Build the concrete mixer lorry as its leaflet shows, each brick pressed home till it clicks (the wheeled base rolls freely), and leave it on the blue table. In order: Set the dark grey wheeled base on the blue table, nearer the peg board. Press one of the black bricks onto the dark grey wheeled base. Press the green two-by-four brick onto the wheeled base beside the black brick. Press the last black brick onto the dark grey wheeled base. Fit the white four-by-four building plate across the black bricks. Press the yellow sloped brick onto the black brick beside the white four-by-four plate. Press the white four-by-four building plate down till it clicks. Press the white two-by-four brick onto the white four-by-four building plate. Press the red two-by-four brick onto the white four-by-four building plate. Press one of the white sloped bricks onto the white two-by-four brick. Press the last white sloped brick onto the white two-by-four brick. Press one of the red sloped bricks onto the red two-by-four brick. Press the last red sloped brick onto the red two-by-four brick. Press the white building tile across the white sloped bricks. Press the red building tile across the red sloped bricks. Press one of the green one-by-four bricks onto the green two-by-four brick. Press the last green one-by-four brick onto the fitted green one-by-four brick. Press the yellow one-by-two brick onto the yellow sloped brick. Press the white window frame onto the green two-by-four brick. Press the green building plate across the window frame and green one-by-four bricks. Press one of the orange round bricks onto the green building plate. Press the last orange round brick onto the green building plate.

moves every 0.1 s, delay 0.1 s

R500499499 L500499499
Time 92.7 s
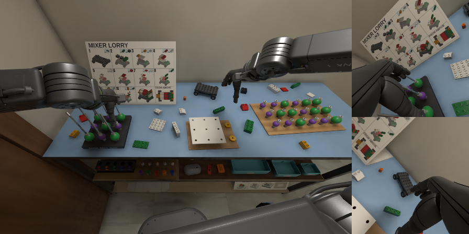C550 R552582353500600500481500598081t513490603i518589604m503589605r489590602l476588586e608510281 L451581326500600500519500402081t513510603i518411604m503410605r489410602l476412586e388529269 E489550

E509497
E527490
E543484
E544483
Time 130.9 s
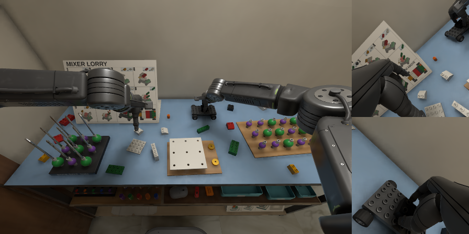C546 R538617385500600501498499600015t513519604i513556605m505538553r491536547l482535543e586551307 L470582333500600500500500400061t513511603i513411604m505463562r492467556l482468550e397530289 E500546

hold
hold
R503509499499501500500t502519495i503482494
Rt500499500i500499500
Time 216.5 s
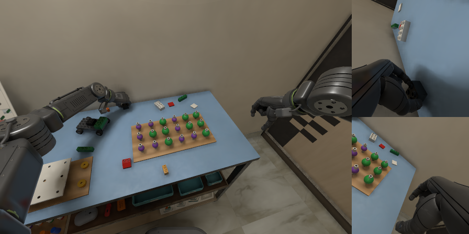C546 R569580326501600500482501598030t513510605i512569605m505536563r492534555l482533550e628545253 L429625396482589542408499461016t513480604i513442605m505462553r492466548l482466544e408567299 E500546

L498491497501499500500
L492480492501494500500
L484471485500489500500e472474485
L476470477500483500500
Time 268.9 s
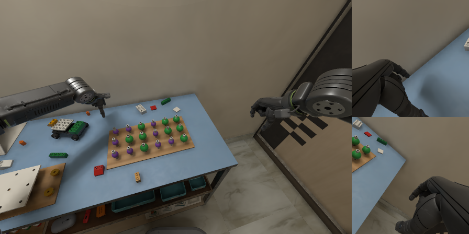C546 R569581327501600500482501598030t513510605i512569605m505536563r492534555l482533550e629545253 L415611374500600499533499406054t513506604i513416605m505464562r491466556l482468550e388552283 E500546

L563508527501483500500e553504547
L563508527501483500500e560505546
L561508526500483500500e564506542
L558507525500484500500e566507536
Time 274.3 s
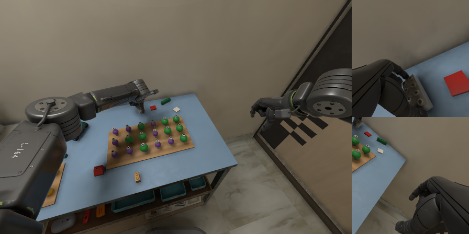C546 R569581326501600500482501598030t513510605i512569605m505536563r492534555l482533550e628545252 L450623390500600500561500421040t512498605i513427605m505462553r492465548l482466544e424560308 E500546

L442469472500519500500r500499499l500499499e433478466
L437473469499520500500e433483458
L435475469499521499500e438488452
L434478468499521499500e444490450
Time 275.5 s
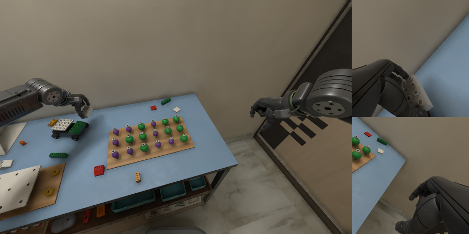C546 R569581327501600500482501598030t513510605i512569605m505536563r492534555l482533550e629545253 L394606365500600500509500400040t513498605i513427605m505462553r492464547l482465543e379552269 E500546

L443502474500513500500
L443501474500512500500
L452501478500510501500
L469500486
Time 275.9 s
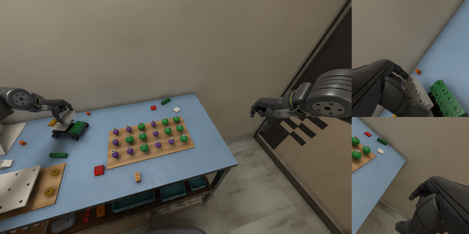C546 R569581327501600500482501598030t513510605i512569605m505536563r492534555l482533550e629545253 L376607357500600499495500400040t514497605i513427605m505462553r491464547l482465543e376553260 E500546

Lt500477498
L495499497
hold
hold
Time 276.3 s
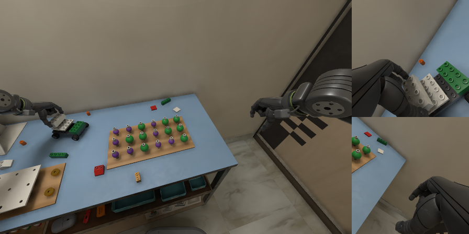C546 R569581327501600500482501598030t513510605i512569605m505536563r492534555l482533550e629545253 L369607354500600500489500401040t514497605i513427605m505462553r491464547l482465543e375554258 E500546

hold
L499502500500501499500
L498504501501502499500
L497506501
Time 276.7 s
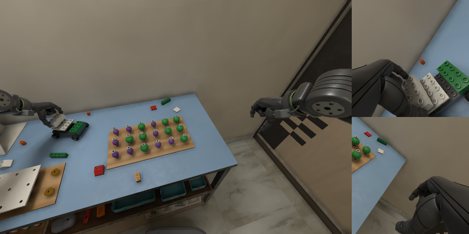C546 R569581327501600500482501598030t513510605i512569605m505536563r492534555l482533550e629545253 L368608354500600499489499401040t513497605i513427605m505462553r491464547l482465543e375554258 E500546

L496506500
L496505500
hold
L499502500
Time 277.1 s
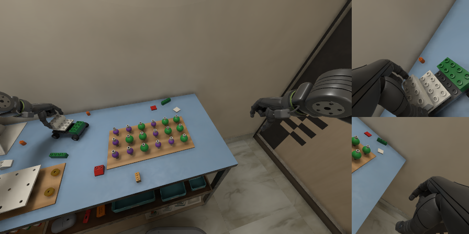C546 R569581327501600500482501598030t513510605i512569605m505536563r492534555l482533550e629545253 L367610354501600500488500401040t513497605i513427605m505462553r491464547l482465543e375554259 E500546

hold
L500502499
L500502499
L501504499
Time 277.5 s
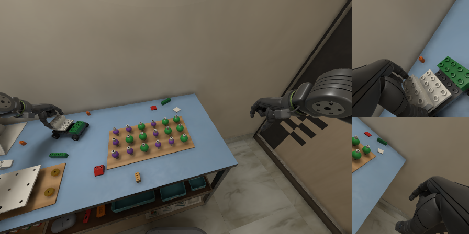C546 R569581327501600500482501598030t513510605i512569605m505536563r492534555l482533550e629545253 L366610354500600500488500401040t513497605i513427605m505462553r491464547l482465543e375555259 E500546

L501505499
Lt500478498
hold
hold
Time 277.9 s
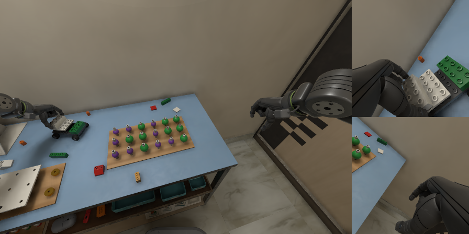C546 R569581327501600500482500598030t513510605i512569605m505536563r492534555l482533550e628545253 L366611354500600501488501401040t513497605i513427605m505462553r491464547l482465543e375555260 E500546

hold
L500504499t501468495i503532494
Lt502461492i504538490
L500505499t502460492i504539490
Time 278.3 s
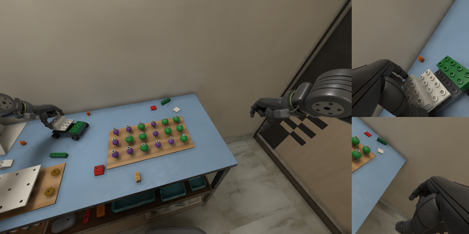C546 R569581327501600500482500598030t513510605i512569605m505536563r492534555l482533550e628545253 L366611355500600501488501401040t513497604i513427605m505462553r491464547l482465543e375555260 E500546

L500507499i504539489
L500508499
L500510499
L499512499
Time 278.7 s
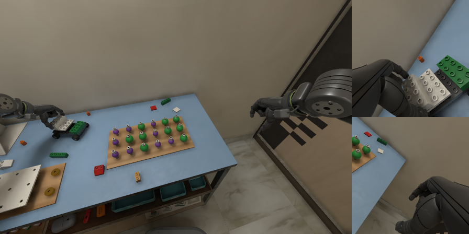C546 R569581327501600500482500598030t513510605i512569605m505536563r492534555l482533550e628545254 L366612355500600501488501401040t514497605i514427605m505462553r491464547l482465543e375555260 E500546

L499513499
L499514499e500499504
L499514498
L499514498
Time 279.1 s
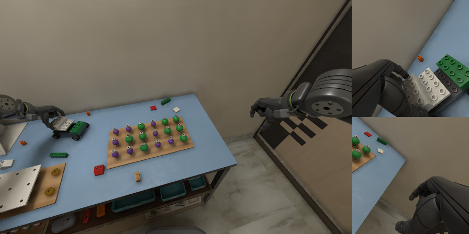C545 R569581327500600500482500598030t513510605i512569605m505536563r492534555l482533550e628545254 L366613355500600501488501401040t514497605i514428605m505462553r491464547l482465543e375555261 E500546

hold
hold
hold
hold
hold
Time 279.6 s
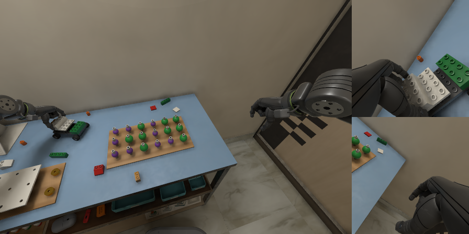C545 R569581327500600500482500598030t513510605i512569605m505536563r492534555l482533550e628545254 L366613355500600501488501401040t514497605i514428605m505462553r491464547l482465543e375554261 E500546

L497512499498501500500t500479499i500520498
L496511499t501500500i500501500
L496511498498500500500t500501500i500499500
L497507499499500500500t500502500i501499500
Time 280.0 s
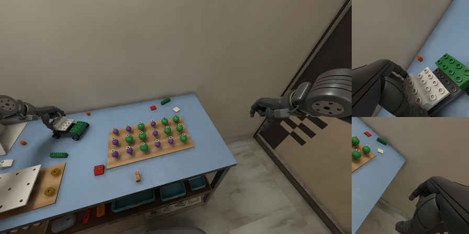C546 R569581327500600500482500598030t513510605i512569605m505536563r492534555l482533550e628545254 L366614355500600500488500401041t513497605i513426605m505462553r491464547l482465543e375554262 E500546

Lt500501500i501498500
L499503498t500502500i500498500
L499495498t500507500i500491500m500501503r500501503l500500502
L498484498t499507500i499490500m500501507l500501502
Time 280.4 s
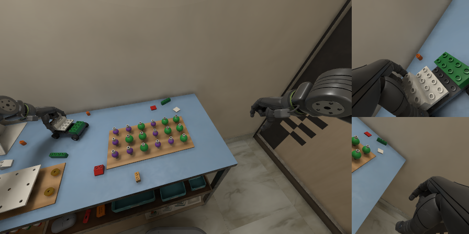C546 R569581327501600500482500598030t513510605i512569605m505536563r492534555l482533550e628545254 L366614355500600500488500401045t514501604i514424605m505463553r491464547l482465543e375555261 E500546

L494465497499500501500t499504500i499493500r500502506l501502505
L489447495500499503500i499498500m500500506r500500504l500501503
L481436492501499506500m500500504
L474434490501498508500r500500502l500500501
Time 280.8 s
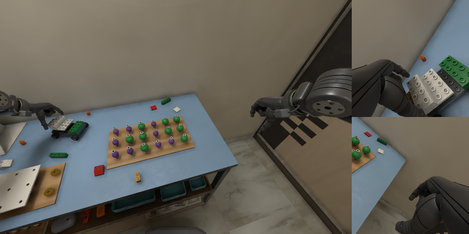C546 R569580327501600500482501598030t513510605i512569605m505536563r492534555l482533550e629545253 L365607354499600499488499401055t513507604i513415605m505464560r491466552l482467547e376553259 E500546

L468435488501498509500r500500502l501500501
L465436487500498509500
L465438487500499509500r500500501l501500501
L466441487500499509500l500500501
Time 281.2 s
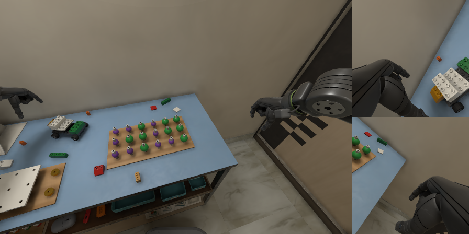C546 R569581327501600500482501598030t513510605i512569605m505536563r492534555l482533550e629545253 L355586351491600500490499401054t513506604i513415605m505464562r491465554l482467548e375549257 E500546

L471449489501499508500r500501501l500500501
L476459491501499506500l500500501
L485473493500499504500
L492485496
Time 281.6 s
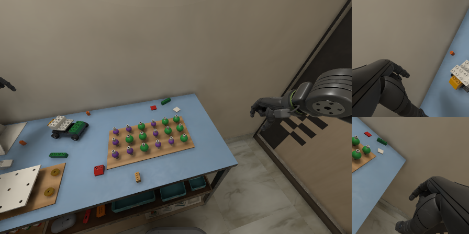C546 R569581327501600500482501598030t513510605i512569605m505536563r492534555l482533550e629545253 L346571348483599501491499400054t513506604i513415605m505464562r491466555l482467549e375546258 E500546

hold
Ll500500501
hold
hold
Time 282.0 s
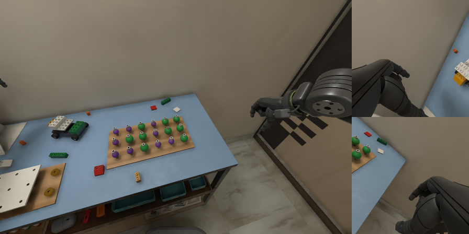C546 R569581327501600500482501598030t513510605i512569605m505536563r492534555l482533550e629545253 L343566347481598500491499400054t513506604i513415605m505464562r491466555l482467550e376544259 E500546

hold
hold
L502499499
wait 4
B499504500
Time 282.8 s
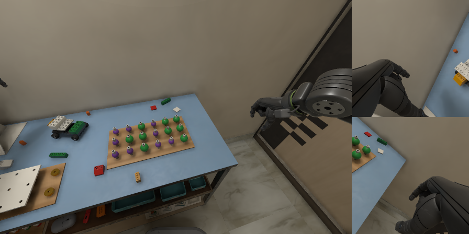C546 R569581327501600500482501598030t513510605i512569605m505536563r492534555l482533550e629545253 L343566347481598500491499400054t513506604i513415605m505464562r491466555l482467550e376544259 E500546

B496510500
B493518500
B490526500
B488533500
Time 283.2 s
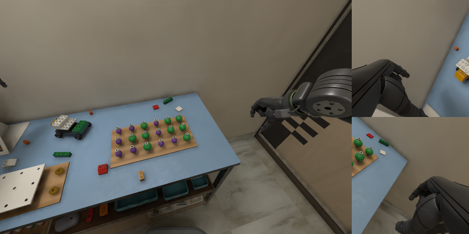C546 R568581326500600500482501598030t513510605i512569605m505536563r492534555l482533550e629545253 L343566347480598500492498400054t513506604i513415605m505464562r491466555l482467550e376544259 E500546

B485540500
B483546500
B481552500
B479556500
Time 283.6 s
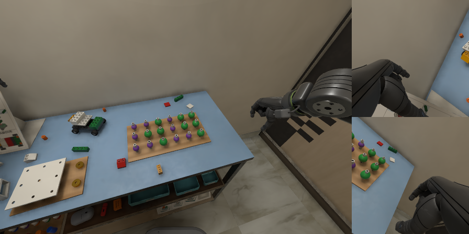C546 R569581327501600500482501598030t513510605i512569605m505536563r492534555l482533550e631545254 L343566347481598500491499400054t513506604i513415605m505464562r491466555l482467550e378544260 E500546

B477561500
B476564500
B475567500
L500500499 B475569500
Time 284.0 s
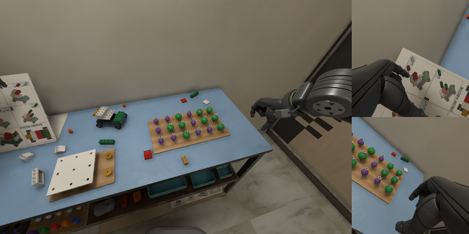C546 R569581327501600500482500598030t513510605i512569605m505536563r492534555l482533550e632545254 L343566347481598500491499400054t513506604i513415605m505464562r491466555l482467550e379544260 E500546

B474570500
B474570500
B474569500
B475567500
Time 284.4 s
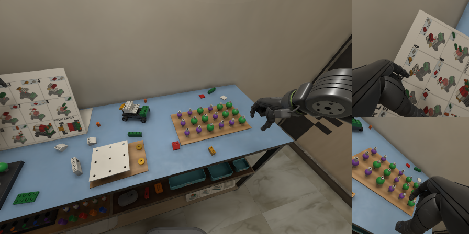C546 R569581327501600500482501598030t513510605i512569605m505536563r492534555l482533550e633545254 L343566347481598500491499400054t513506604i513415605m505464562r491466555l482467550e379544260 E500546

B476564500
B477561500
B479557500
B481552501
